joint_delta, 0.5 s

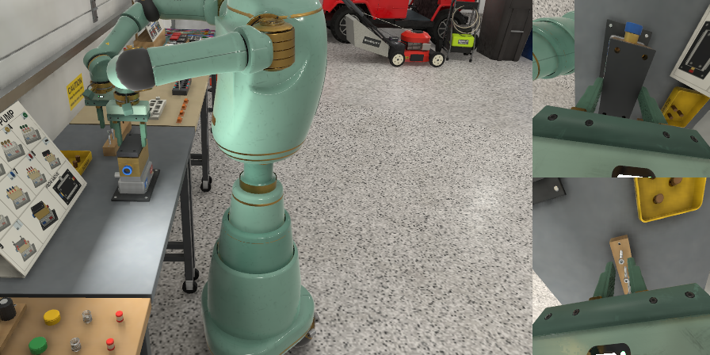R joints 92 38 -118 91 -112 73 -44, 475 -227 958, 0 0 -100, 98 -21 0, 22. L joints 88 14 -106 100 -124 88 -41, 390 16 998, 0 0 -100, 98 -21 0, 58. Torso joints 442. Base. Camera 331 1276 1567, -24 -84 -49, -97 25 4

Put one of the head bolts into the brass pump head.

L497499498497498497500475 B500500500
